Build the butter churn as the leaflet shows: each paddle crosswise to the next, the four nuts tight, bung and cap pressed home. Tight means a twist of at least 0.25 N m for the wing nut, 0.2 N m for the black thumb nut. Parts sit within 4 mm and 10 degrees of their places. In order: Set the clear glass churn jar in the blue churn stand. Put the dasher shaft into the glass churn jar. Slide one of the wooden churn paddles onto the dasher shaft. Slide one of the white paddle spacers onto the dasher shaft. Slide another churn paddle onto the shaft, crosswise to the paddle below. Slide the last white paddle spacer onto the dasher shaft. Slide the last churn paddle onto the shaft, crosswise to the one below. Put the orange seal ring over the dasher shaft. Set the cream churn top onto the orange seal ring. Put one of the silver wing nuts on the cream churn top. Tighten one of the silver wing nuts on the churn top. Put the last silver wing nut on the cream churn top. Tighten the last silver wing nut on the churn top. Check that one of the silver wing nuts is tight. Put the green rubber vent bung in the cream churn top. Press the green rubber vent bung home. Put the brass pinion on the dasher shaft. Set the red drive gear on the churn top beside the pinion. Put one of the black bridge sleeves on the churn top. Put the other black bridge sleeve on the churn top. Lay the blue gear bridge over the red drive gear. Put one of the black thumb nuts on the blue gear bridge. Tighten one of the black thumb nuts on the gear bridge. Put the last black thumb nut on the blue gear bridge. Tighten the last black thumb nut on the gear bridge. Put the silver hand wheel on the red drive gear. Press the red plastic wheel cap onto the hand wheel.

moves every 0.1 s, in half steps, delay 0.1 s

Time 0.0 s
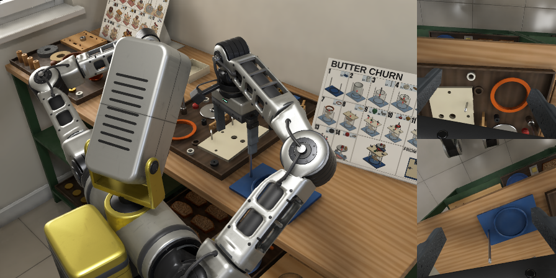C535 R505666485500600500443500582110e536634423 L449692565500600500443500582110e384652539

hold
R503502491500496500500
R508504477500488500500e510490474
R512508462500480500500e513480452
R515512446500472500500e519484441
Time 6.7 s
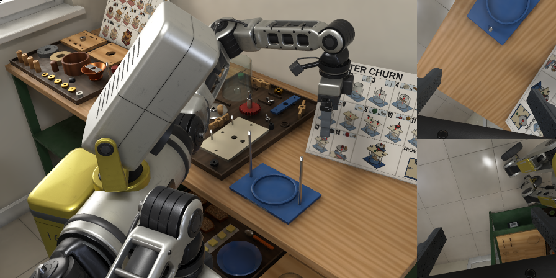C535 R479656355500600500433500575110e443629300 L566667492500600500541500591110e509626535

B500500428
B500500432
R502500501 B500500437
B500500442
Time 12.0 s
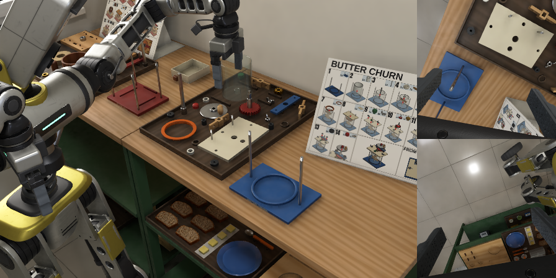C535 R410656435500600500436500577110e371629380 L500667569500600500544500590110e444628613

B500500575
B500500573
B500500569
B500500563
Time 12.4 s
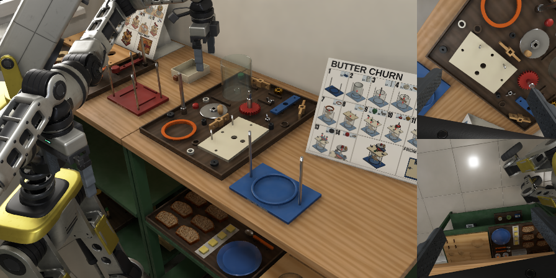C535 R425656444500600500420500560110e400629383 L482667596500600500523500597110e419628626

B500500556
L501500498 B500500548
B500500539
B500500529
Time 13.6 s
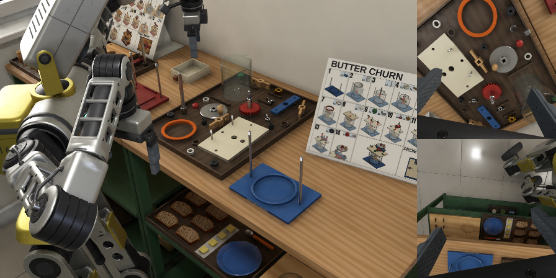C535 R454656454500600500410500544110e440629389 L483667613500600500504500600110e414627631

B510500498
B499500487
B497500471
L501498496 B499500455
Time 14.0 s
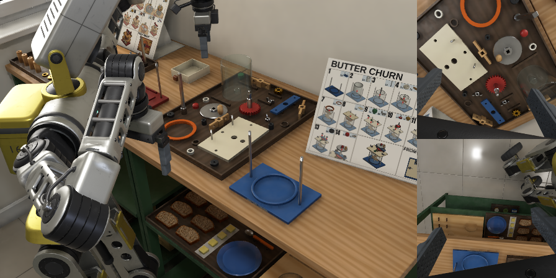C535 R453655451500600500412500548110e437629387 L488667609500600500508500600110e422627630

R503502497 B500500444
B500500438
B500500439
B501500445
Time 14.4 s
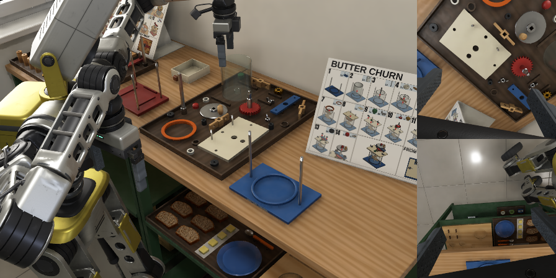C535 R442656441500600500423500563110e415629381 L506667590500600500526500596110e444626623

B501500457
B500500473
B500500490
R499498502 L497500503
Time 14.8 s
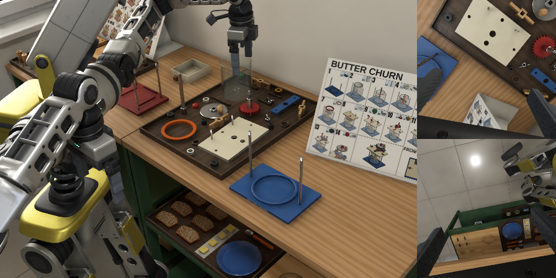C535 R436656437500600500429500570110e403629379 L514667579500600500535500594110e455626618

hold
R502500501
hold
hold
hold
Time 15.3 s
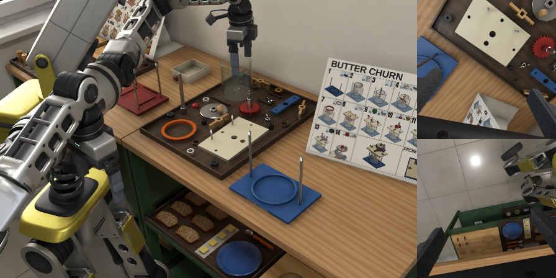C535 R437655437500600500429500570110e404629380 L513667580500600500535500594110e454627618

L494502506500492500500
L486504514500484500500e486510510
L482506521500476500500e477506511
L478508526500470500500e469500510
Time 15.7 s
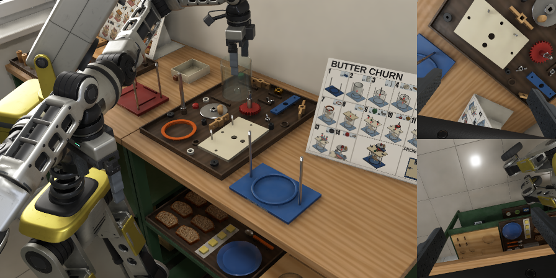C535 R437656437500600500429500570110e404629380 L511668583500600500524500597110e451629620

L475510527500468500500e461490509
L475510527500468500500
L473508526500466500500
L473508526500466500500
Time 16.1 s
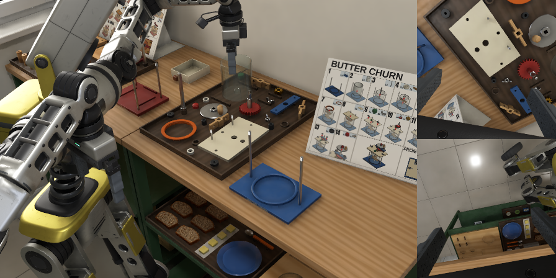C535 R437655437500600500429500570110e404629380 L505670589501600500499500600110e442626622

L475508529499468502500
L476508532501468503500
L475508529502468501500
L473508528500468500500
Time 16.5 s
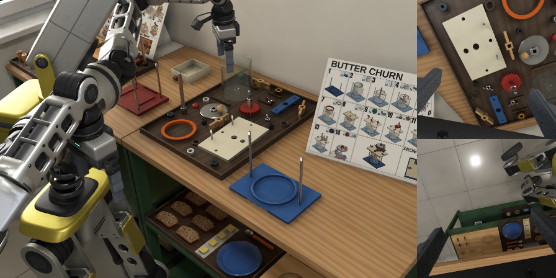C535 R437656437500600500429500570110e404629380 L500672595500600500474500597110e433622622

L475510529500466500500
L475512529500466500500e465494498
L475510529500468500500
L477508528500470500500
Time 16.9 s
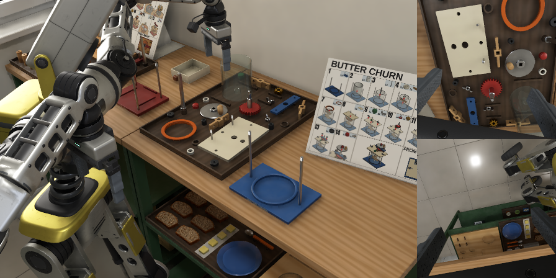C535 R437656437500600500429500570110e404629380 L494674602500600500450500587110e424620621

L481508523500474500500
L488506515500482500500
L493502508502490501500
hold
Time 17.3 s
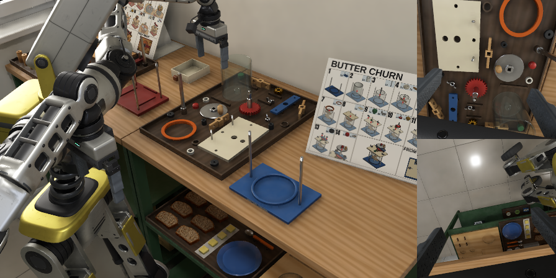C535 R437655437500600500429500570110e404629380 L491675605500600500438500578110e420619620

hold
hold
L510506512500502500494
L521510529500502500483
L530518545
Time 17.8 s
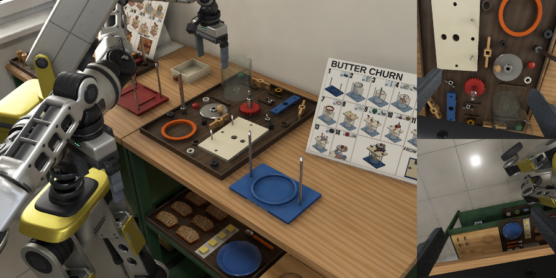C535 R437656437500600500429500570110e404629380 L492676607500600500438500578096e422619621

L537524556500500500488
L541526562
L544526565500500500488
L542526566
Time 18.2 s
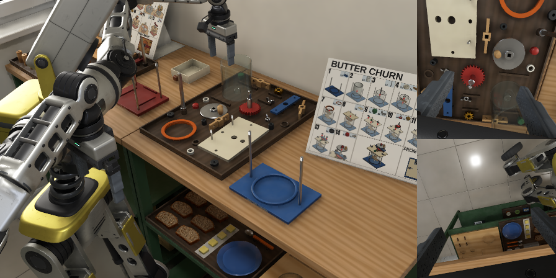C535 R437655437500600500429500570110e404629380 L501681620500600500438500579069e430624623

L537528567500500500489
L539526568
L539526568503500499488
L540526566
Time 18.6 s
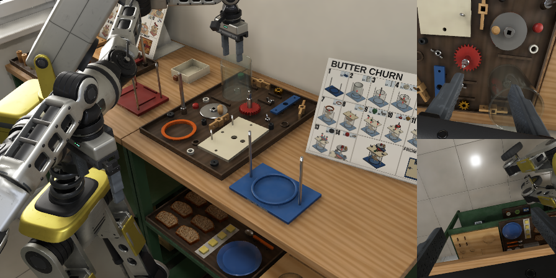C535 R437655437500600500429500570110e404629380 L510687635499600499438500579046e440631624

L539524563503500499494
L532520552
L522514538
L512506519500500500500
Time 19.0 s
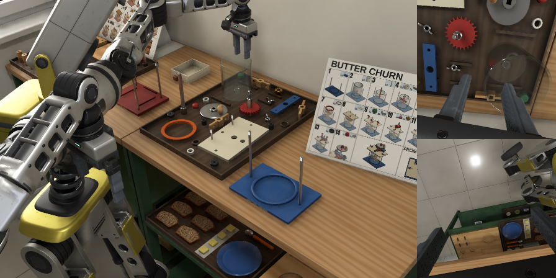C535 R437655437500600500429500570110e404629380 L517692647500600500438500579040e450640623

hold
hold
hold
L503516499502500501497
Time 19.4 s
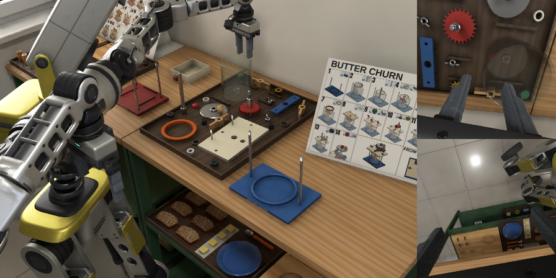C535 R437656437500600500429500570110e404629380 L518693649500600500438500579040e451642623

L503532497503500499494
L503540497
L503542499
L503544499
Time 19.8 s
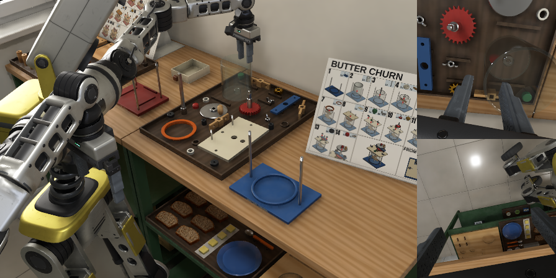C535 R437655437500600500429500570110e404629380 L519699648500600501438499579034e451642623

L502540501500498500497
L502534501
L500532500
L498528499
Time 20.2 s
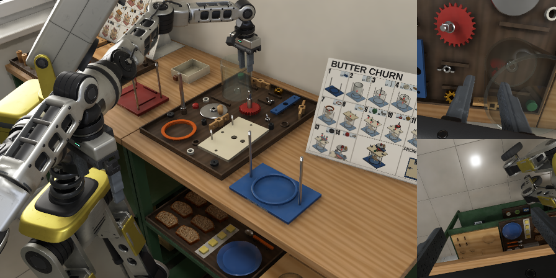C535 R437655437500600500429500570110e404629380 L519708648500600501437500578031e452644623

L500520500
L499510502
L499502502500500500503
hold
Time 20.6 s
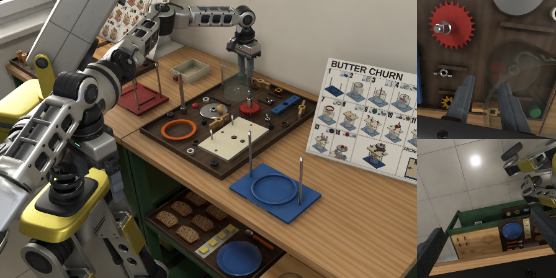C535 R437656437500600500429500570110e404629380 L519712648500600501437500578031e452644623

L500498500500500500497
hold
hold
L500500500500500500470
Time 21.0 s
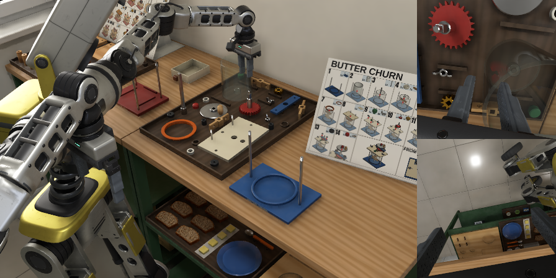C535 R437656437500600500429500570110e404629380 L519712648500600501437499578030e452644623

hold
hold
hold
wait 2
L500488500
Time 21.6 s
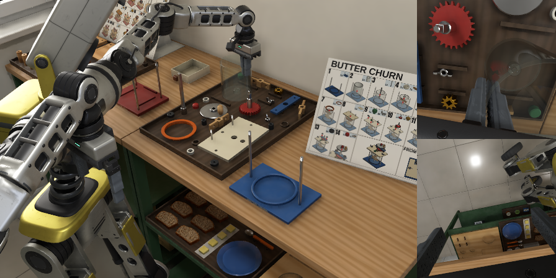C535 R437655437500600500429500570110e404629380 L519712648500600500437500578005e452644623

L501472498
L500448500
L497430497502502501500
L496426492
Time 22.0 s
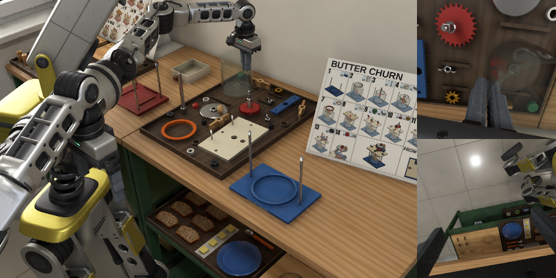C535 R437655437500600500429500570110e404629380 L519702648500600500438500578005e451642623

L498430487502502501500
L495434473502512501500
L492436459500524500500
L489434449502528501500
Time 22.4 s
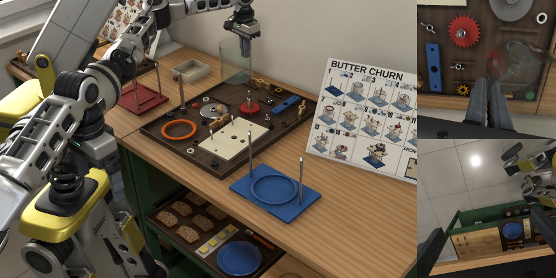C535 R437655437500600500429500570110e404629380 L518688642501600500446501584005e448638623

L486436444501528503500
L487438442502528501500
L490442439500528500500
L492454435500530500500
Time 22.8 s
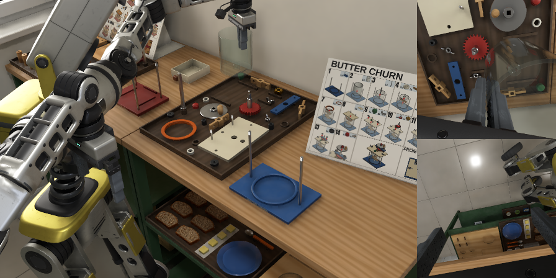C535 R437655437500600500429500570110e404629380 L516675629500600500465500594005e445634624

L493468431502530501500
L494478428502530501500e497482497
L494486423502532501500e500476494
L495488421502532501500e503476492
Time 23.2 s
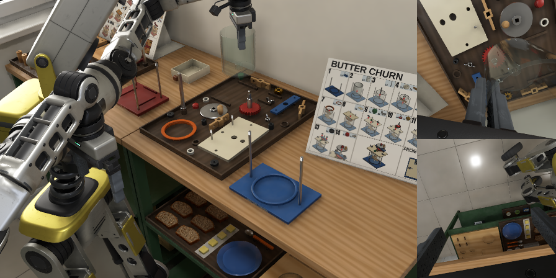C535 R437656437500600500429500570110e404629380 L514671613500600500488500599005e444631623

L497490420502530501500e509484493
L498488423500530500500e514486492
L498488425500532500500e515478488
L498486425502532501500
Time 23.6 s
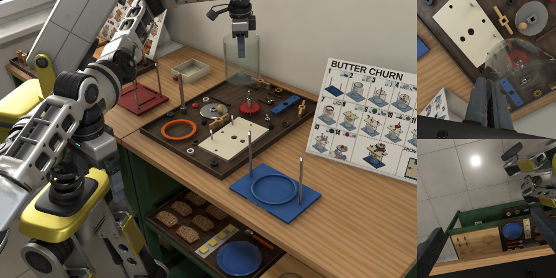C535 R437655437500600500429500570110e404629380 L514669596500600499513501599005e447627621

L498486423502530501500e523476483
L498486423501530498500
L496486424501532498500
L493488425503532499500
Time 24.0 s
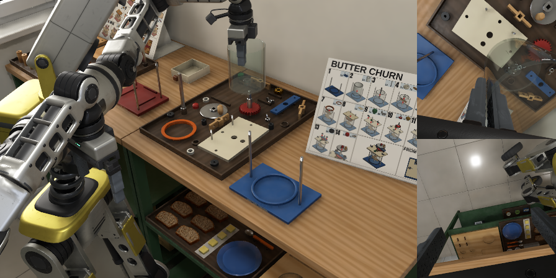C535 R437655437500600500429500570110e404629380 L513667579499600499536501593005e453622617

L496488424503530499500
L496488422501530498500
L496488424501530498500
L495488426503532499500
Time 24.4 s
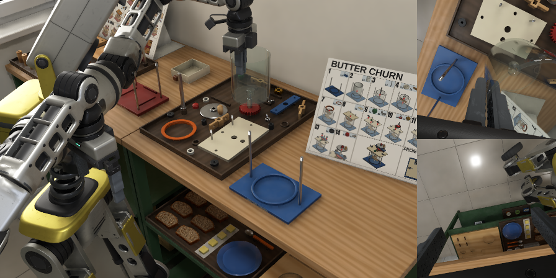C535 R437655437500600500429500570110e404629380 L512665562499600500558501582005e458613610

L496486428503530499500e526470463
L498488442501524498500
L500492460501516498500
L501494479501508498500
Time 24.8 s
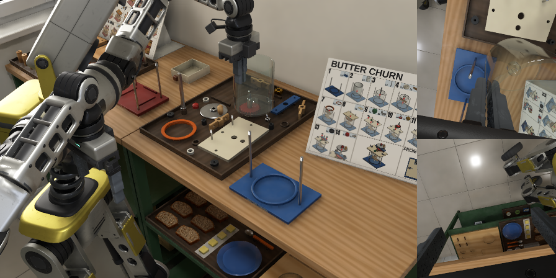C535 R437656437500600500429500570110e404629380 L511664549499600500572501569005e463608602

L500494494
hold
L500494500501500496500
hold
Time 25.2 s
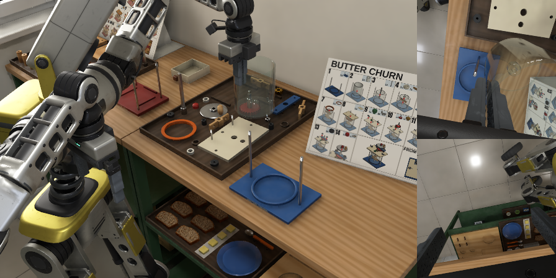C535 R437655437500600500429500570110e404629380 L511664548499600500573501568005e463608602

L501496498
L506496483
L511494464503500497500
L516494440
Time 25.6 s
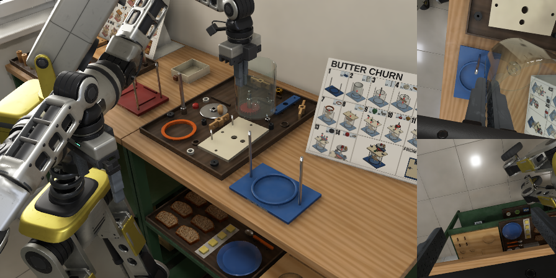C535 R437655437500600500429500570110e404629380 L512664544500600500573500568005e465605598

L520498422e540478438
L522500416e551500442
L520502416501500496500e556514446
L520502416e553518443
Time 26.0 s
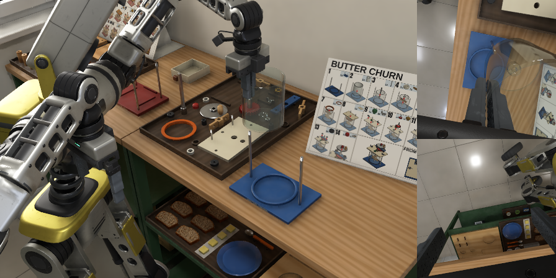C535 R437656437500600500429500570110e404629380 L516665526500600501573499568005e476605585

L521504420e547518441
L519514437e541522451
L512526455
L506542477e521522484
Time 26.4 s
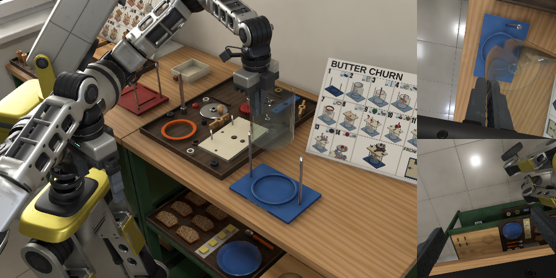C535 R437656437500600500429500570110e404629380 L520669511500600501573499568005e485609574

L503554492
L502560501
L501562503
L499562502
